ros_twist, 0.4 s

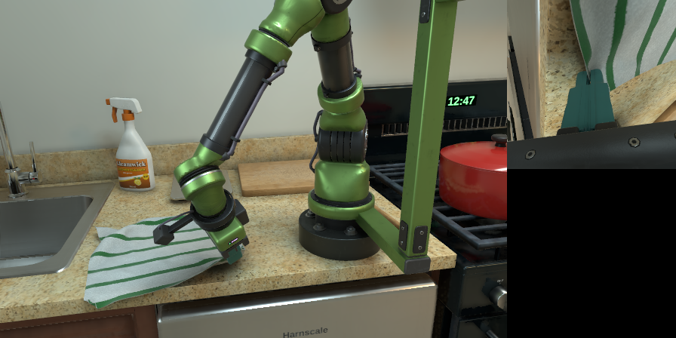R 230 67 34, -21 -47 -86, 40 -84 36, 2. Camera 271 681 394, -13 -94 -31, -99 15 -4

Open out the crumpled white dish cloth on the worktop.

twist: {linear: {x: -0.001, y: 0.010, z: -0.018}, angular: {x: 0.02, y: 0.04, z: 0.09}}
gripper: {position: 0.003}
